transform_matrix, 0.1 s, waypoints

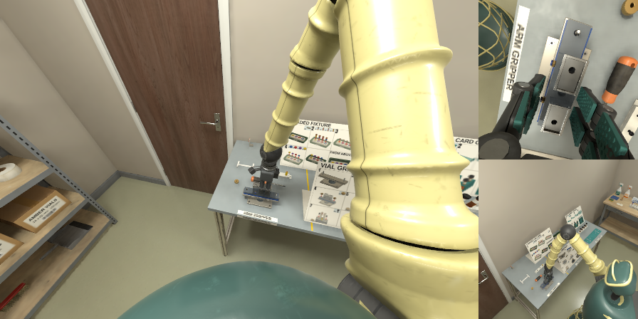R 568 -261 113, 0 -1 -100, 89 -46 1, 46. Camera 131 -21 749, 71 -18 -68, -24 -97 0
matrix: 0.464 0.886 0.004 0.568 0.886 -0.464 -0.006 -0.261 -0.003 0.007 -1.000 0.113; gripper: 0.046

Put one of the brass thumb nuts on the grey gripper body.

matrix: 0.461 0.887 0.004 0.568 0.887 -0.461 -0.007 -0.261 -0.004 0.007 -1.000 0.113; gripper: 0.045
